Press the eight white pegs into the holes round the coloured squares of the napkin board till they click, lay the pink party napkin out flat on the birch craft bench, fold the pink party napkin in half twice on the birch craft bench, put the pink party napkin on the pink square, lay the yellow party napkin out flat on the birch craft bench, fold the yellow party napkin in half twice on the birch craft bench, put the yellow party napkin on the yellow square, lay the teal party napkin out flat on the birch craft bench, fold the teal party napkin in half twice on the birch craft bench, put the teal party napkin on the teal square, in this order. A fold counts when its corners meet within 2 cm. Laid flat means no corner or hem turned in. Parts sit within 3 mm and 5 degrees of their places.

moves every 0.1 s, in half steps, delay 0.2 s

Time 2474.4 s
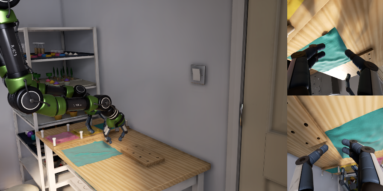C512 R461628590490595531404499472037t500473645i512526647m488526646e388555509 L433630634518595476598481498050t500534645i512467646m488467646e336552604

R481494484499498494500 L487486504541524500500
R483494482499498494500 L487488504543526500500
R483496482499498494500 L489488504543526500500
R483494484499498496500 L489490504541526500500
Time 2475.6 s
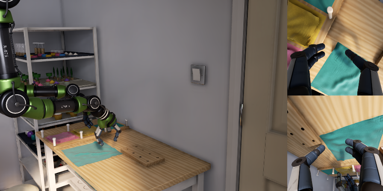C512 R453626582498596529405507469052t500465645i512534647m488534646e378556500 L428624637520592534587500450051t500535645i512466646m488466646e324555594

R480498486499498494500 L492486500540528502500
R480498486499498496500 L492486500540530502500
R480498486499498496500 L494484499540530504500
R482498488499498496500 L493484496540530504500
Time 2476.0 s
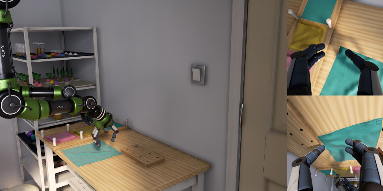C512 R451626580500596529406510468052t500465645i512534647m488534646e376556497 L427622638526582551577514438051t500535645i512466646m488466646e320556591

R482498488499496494500 L495482495540530504500
R480500486 L495484495538530503500
R480500486499498496500 L497484493538530503500
R480500488499498496500 L497482493538530503500
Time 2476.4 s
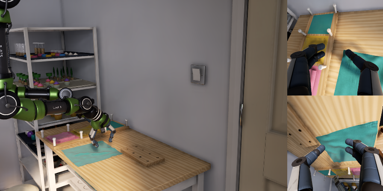C512 R448626577503596528407512466052t500465645i512534647m488534646e373556494 L427619638534569564565531431051t500535645i512466646m488466646e316556590

R480502488499498494500 L496484491538530503500
R482500490499498494500 L496484489538532505500
R480500488 L496484489538532505500
R480500490499498496500 L496484489538532505500
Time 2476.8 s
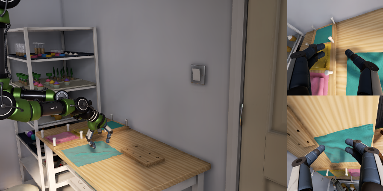C512 R445626575505596528408515465052t500465645i512534647m488534646e371555490 L427616637545555570552548429051t500535645i512466646m488466646e312556588

R480502490499498496500 L496484487538530505500
R482502490499498496500 L495484485538530505500
R482502490499498496500 L495486483538532505500
R482502490499498496500 L495486483538532505500
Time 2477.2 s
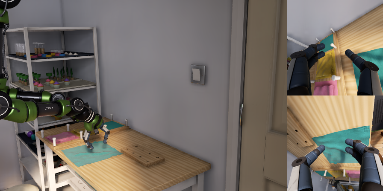C512 R442626574507596527408517464052t500465645i512534647m488534646e369554487 L427613636556541572537565434051t500535645i512466646m488466646e308556588

R481502492499498496500 L496486481537532507500
R481502492499498496500 L496488481537532507500
R481504492499498496500 L496488479537532507500
R482504490501498496500 L496490479537532507500
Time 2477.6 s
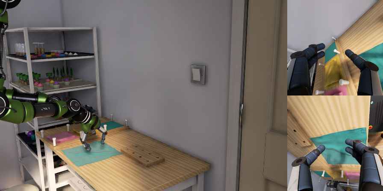C512 R439627572509596526409519463052t500465645i512534647m488534646e367554485 L426611633568528568523580444051t500535645i512466646m488466646e304556587

R482504490501498494500 L494492478537532509500
R481502492501498496500 L494494478537532509500
R481504494499498496500 L493494476537532509500
R481504494499498496500 L491496476537532509500
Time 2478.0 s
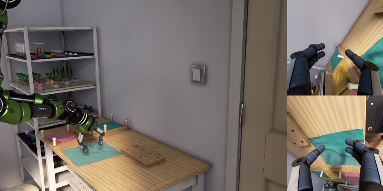C512 R436628571512596526410521462052t500465645i512534647m488534646e366553482 L426609629579518559509591460051t500535645i512466646m488466646e301555586

R483504495499498496500 L491498476535532509500
R483504493499498496500 L492498478533530509500
L493498484523522507500
R493502496
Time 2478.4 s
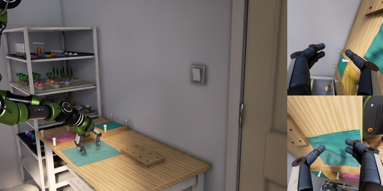C512 R433629570514596526411523460052t500465645i512534647m488534646e366553479 L425608625588512546498598479051t500535645i512466646m488466646e297555585

L496500497506504501500
hold
hold
hold
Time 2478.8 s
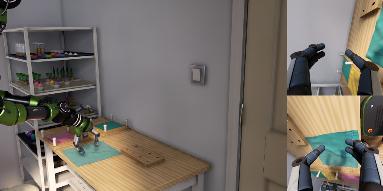C512 R432629569515596526412524460052t500465645i512534647m488534646e366552478 L425608623592510539494599490051t500535645i512466646m488466646e296554585

R495502497 L496498491511510504500
R489504496500498498500 L493500484523520507500
R483504495 L490500478531528510500
R483504495499498496500 L489500475535532511500
